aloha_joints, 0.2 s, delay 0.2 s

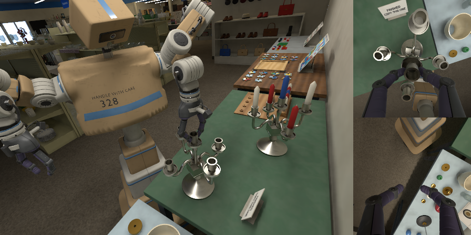R joints 145 52 -123 134 -77 30 115, 288 -326 261, 0 0 -100, 62 78 1, 36, tips 0 -27 146, 0 26 146. L joints 133 8 -127 91 -59 41 -91, 421 153 261, 0 0 -100, 16 -99 0, 22, tips 0 20 145, 0 -19 146. Torso joints 485. Base. Camera 833 -73 637, -78 33 -53, 45 88 -12
[2.319, 0.142, -2.225, 1.582, -1.030, 0.709, -1.580, 0.18, 0.000, 0.020, 0.145, 0.000, -0.019, 0.146, 2.534, 0.902, -2.139, 2.334, -1.343, 0.529, 2.005, 0.29, 0.000, -0.027, 0.146, 0.000, 0.026, 0.146, 0.485, 0.000, 0.000, 0.000]

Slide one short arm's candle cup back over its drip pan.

[2.332, 0.143, -2.223, 1.578, -1.038, 0.724, -1.583, 0.06, 0.000, -0.004, 0.134, 0.000, 0.015, 0.128, 2.534, 0.903, -2.139, 2.336, -1.342, 0.528, 2.007, 0.29, 0.000, -0.027, 0.146, 0.000, 0.027, 0.146, 0.486, 0.000, 0.000, 0.000]
